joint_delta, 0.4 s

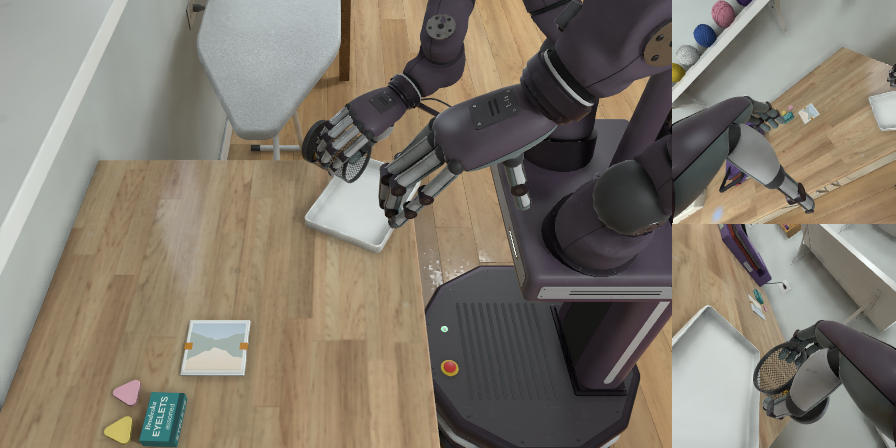R joints 24 26 67 132 49 -36 -100, 510 46 80, 56 7 -83, 53 74 42, 64, tips 14 3 140, 21 80 140, 4 83 141, -13 86 136, -28 84 121. L joints 16 -22 9 95 -9 67 -13, 393 411 360, 0 0 -100, -100 0 0, 114, tips 15 24 137, 21 -109 141, 4 -109 141, -13 -110 136, -28 -111 118. Torso joints 480. Camera 521 845 811, 0 -66 -75, -100 0 0

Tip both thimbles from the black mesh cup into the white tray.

R426533477545433353478486t499538494i499480496m500487498r500493500l501497500
